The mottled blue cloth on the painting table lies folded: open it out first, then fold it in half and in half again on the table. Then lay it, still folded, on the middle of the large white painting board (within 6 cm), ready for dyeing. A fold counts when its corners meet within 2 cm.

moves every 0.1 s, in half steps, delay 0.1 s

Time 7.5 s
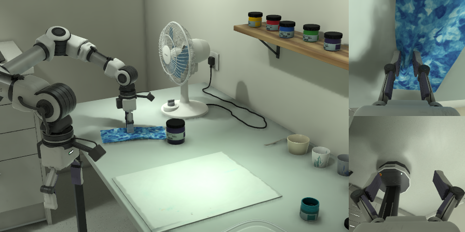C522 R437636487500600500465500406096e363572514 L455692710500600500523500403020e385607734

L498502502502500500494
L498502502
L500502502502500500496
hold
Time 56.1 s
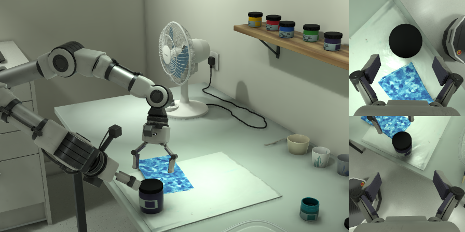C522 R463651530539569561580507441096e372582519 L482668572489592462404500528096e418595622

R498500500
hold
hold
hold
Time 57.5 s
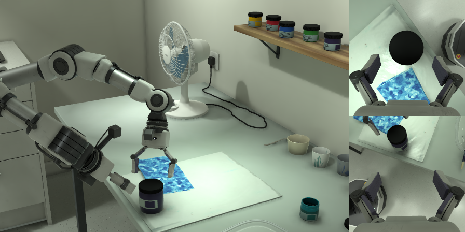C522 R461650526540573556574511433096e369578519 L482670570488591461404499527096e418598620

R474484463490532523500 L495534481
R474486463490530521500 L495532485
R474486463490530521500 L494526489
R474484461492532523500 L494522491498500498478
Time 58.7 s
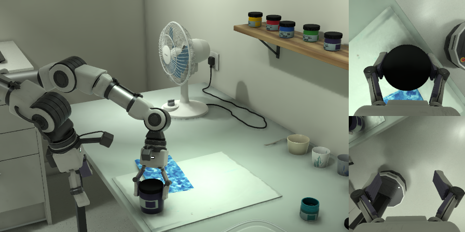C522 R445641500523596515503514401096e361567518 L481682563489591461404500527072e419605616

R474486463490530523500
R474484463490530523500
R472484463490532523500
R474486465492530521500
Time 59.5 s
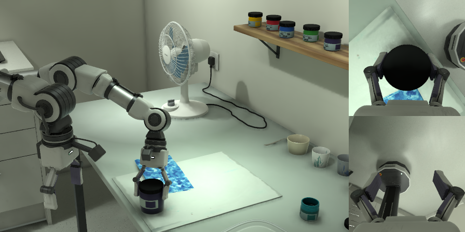C522 R437636487500600500466500406096e363571514 L481682563489591461404500527072e419605616

hold
R498500502
hold
L499486508500496500500
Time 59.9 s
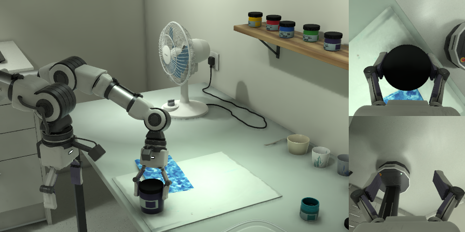C522 R437636487500600500465500406096e363571515 L481682563489591461404500527072e419605616

L503462517500490500500
L510446534500480500500
L515448553500470500500
L524462571500460500500
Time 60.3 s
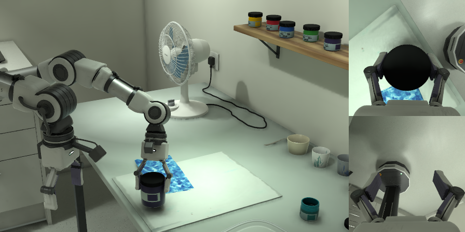C522 R437637487499600500465500406096e363571515 L482677566492591460402500519072e418599618

L533476587500452500500
L537486600500448498500
L539488604502446498500
L539488604502444500500
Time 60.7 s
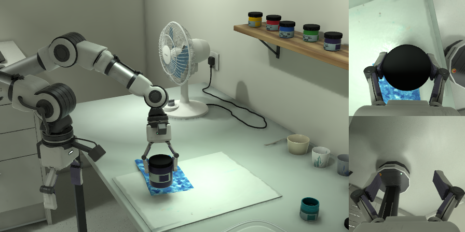C522 R437636487499600500465500406096e363571515 L488671581504591459400500490072e417588630

L539488604502444500500
L539492602502446500500
L543496603502444498500
L545498601502442498500
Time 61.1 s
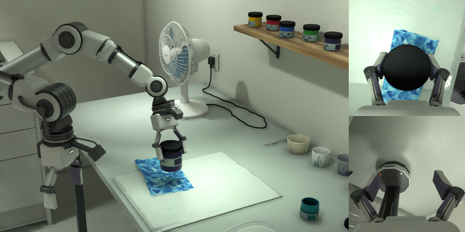C522 R437636487499600500465500406096e363571515 L496670603520591464413500452072e418583644

L544500599502442500500
L544500597502442500500
L546502599502440498500
L546502599502440498500
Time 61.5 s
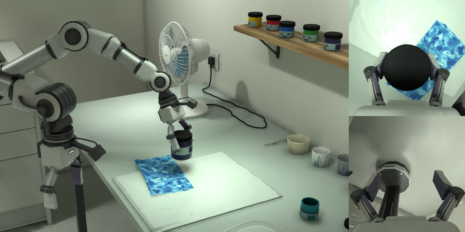C522 R437636487500600500465499406096e363571515 L507671628533592477444499417072e420584654

L546504599502440498500
L544504595502442498500
L543506591502444498500
L538510582502454498500
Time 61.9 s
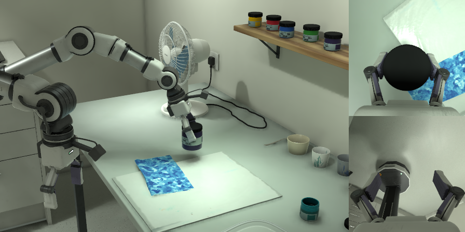C522 R437636487500600500465499406096e363571515 L517672649539592493484499401072e423591661

L535516569504468499500
L530520560502478498500
L526522551502482498500
L519522540502484498500
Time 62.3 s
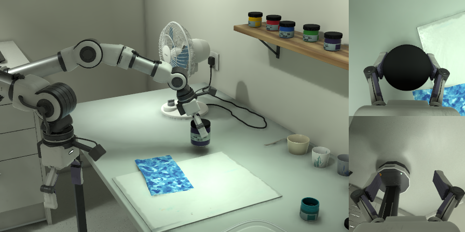C522 R437636487500600500465499406096e363571515 L525676664540592504510500401072e427603664

L512522526502490498500
L505520515
L499518506
L496514501
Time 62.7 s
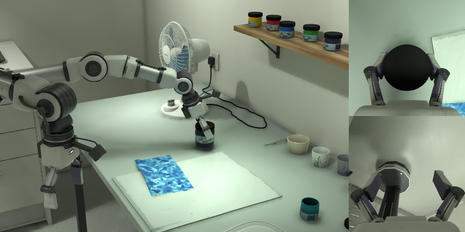C522 R437636487499600500465499406096e363571515 L529682671540592508518500402072e430614664

hold
hold
hold
L494500499500500500524
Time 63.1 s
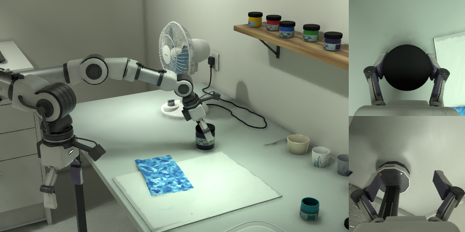C522 R437636487500600500465499406096e363571515 L529684671540591508518500402072e430616664

hold
hold
hold
hold
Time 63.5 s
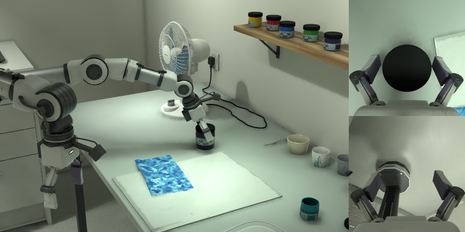C522 R437636487499600500465499406096e363571515 L529684671540591508518500402096e430616664

L494494499
L492490499
L480466497
L467440492
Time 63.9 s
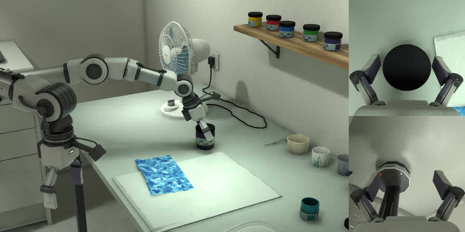C522 R437636487499600500465499406096e363571515 L529683671540591508518500402096e430615664

L456432486502504502500
L450442483503514505495
L445462476506532509500
L438476469507550516491
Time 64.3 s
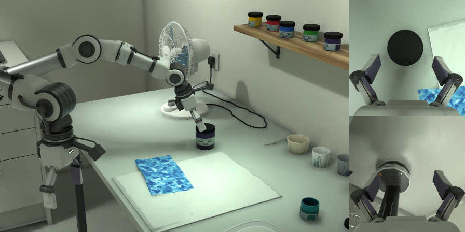C522 R437636487499600500465499406096e363571515 L522672669539592507514501401095e425596667

L434488462509558518500
L430494459509560518495
L430502459511562518500
L432512462511562518493
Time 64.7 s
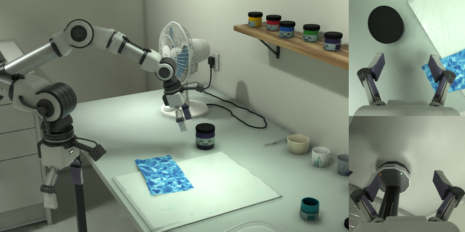C522 R437636487499600500465499406096e363571515 L509669661531595499474507404081e419585670

L436522462509562520500
L438528461509562520494
L438534461511562518500
L439534463511560518494
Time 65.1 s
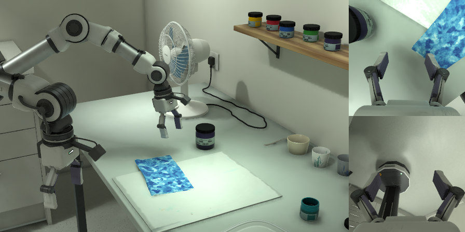C522 R437636487499600500465499406096e363571515 L497672654519598496438508422071e417581668

L441534465509560518500
L447534468509558518500
L461538477506540513500
L474542485503522507500
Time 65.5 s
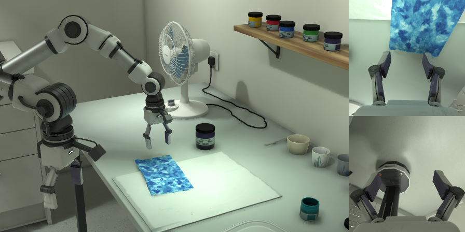C522 R437636487499600500465499406096e363571515 L484681646503600499407503463062e418581661

L485546493
L492542499500502500497
L496526499
L498508500
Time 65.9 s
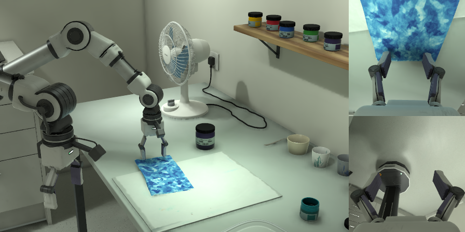C522 R437636487499600500465499406096e363571515 L480691644500600501404500472062e420586658

hold
hold
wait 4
L498498498
hold
